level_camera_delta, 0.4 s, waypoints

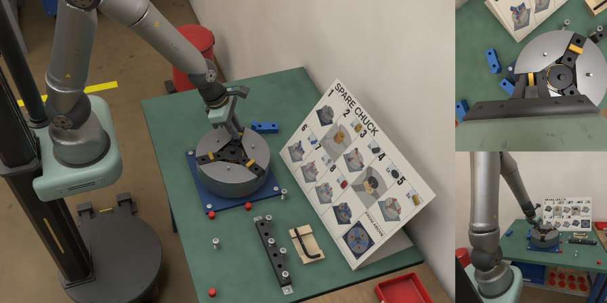R 41 1020 901, 42 90 -9, -21 0 -98, 22. Base. Camera 1140, 1 78 63, 100 -1 0

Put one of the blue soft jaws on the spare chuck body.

R497475513502517506512 B500501500
